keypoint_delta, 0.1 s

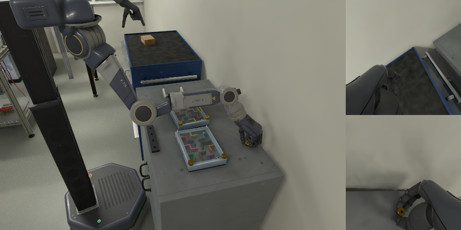R 303 626 652, 0 100 0, 92 0 -39, 11, tips 15 32 124, 24 57 126, 6 60 125, -10 43 56, -22 41 51. L -221 341 1309, 0 100 0, -94 0 -33, 71, tips 15 12 123, 15 -104 124, 6 -44 74, -10 -41 66, -21 -39 60. Base. Camera 643, 0 60 80, 100 0 0

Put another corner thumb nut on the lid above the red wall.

R500500500510500496490500504t501515495i498492497m500492497r500500500l500500500 L500500500504500501495500498t500500501i500498500m500500500r500500500l500500500 B500500500
